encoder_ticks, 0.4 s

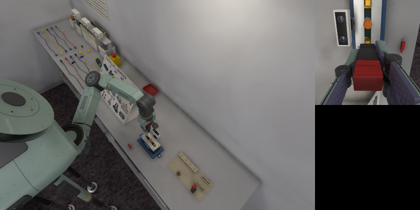R joints -38 107 67 120 64 100 10, 562 -164 180, 0 0 -100, -99 12 0, 21. Torso joints 611. Base. Camera 215 -531 1094, 45 39 -81, 68 -73 3
1614,3262,2812,3412,2777,3189,2157,21,611,0,0,2048

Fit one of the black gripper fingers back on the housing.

1593,3253,2822,3428,2785,3182,2168,0,611,0,0,2048
